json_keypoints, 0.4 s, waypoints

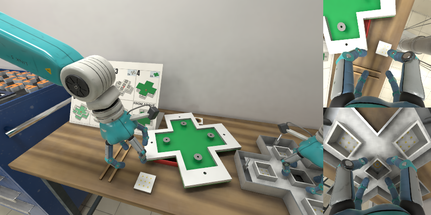R 505 -246 44, 0 0 -100, 12 -99 0, 59, tips 0 -36 124, 36 0 123, 0 36 123, -36 0 123. L 358 191 109, 11 -24 -97, -37 -91 18, 64, tips 0 39 123, 38 0 123, 0 -38 123, -39 0 123. Base. Head 22 31. Camera 160 33 398, 79 31 -52, 37 -93 0
{"right": {"points": [504.3, -246.6, 164.4, 500.0, -207.2, 44.4, 509.4, -285.7, 44.3], "thumb": [0.0, -36.5, 123.5], "index": [36.1, 0.0, 123.3], "middle": [0.0, 36.0, 123.3], "ring": [-36.3, 0.0, 123.1]}, "left": {"points": [345.0, 219.8, 224.9, 343.0, 153.2, 116.7, 373.7, 229.7, 101.5], "thumb": [0.0, 38.8, 123.2], "index": [38.3, 0.0, 122.9], "middle": [0.0, -38.4, 123.0], "ring": [-38.8, 0.0, 122.9]}, "base": [0.0, 0.0, 0.000], "head": [0.376, 0.548]}

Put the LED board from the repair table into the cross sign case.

{"right": {"points": [504.1, -246.5, 154.4, 500.2, -206.8, 34.4, 509.1, -286.0, 34.4], "thumb": [0.0, -36.4, 123.1], "index": [37.2, 0.0, 122.9], "middle": [0.0, 36.9, 122.9], "ring": [-37.2, 0.0, 122.6]}, "left": {"points": [345.3, 219.7, 224.4, 343.9, 153.0, 116.2, 374.0, 230.0, 101.0], "index": [38.3, 0.0, 123.0], "middle": [0.0, -39.2, 123.3], "ring": [-39.1, 0.0, 123.0]}, "base": [-0.5, 0.0, 0.000]}
